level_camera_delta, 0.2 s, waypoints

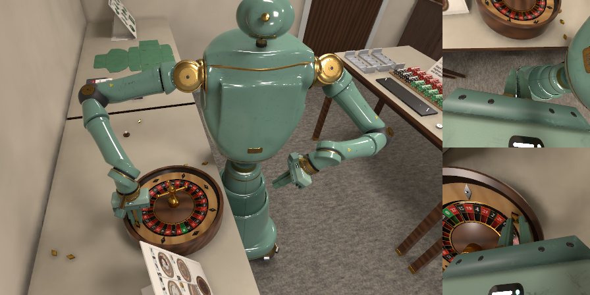R -264 834 526, 2 99 -10, -98 0 -19, 13. L 215 767 634, -66 75 1, 3 0 100, 4. Base. Camera 1754, 2 68 73, 100 -3 0

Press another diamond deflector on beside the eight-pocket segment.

R501505501500500500487 L500500500500500500503 B500500500
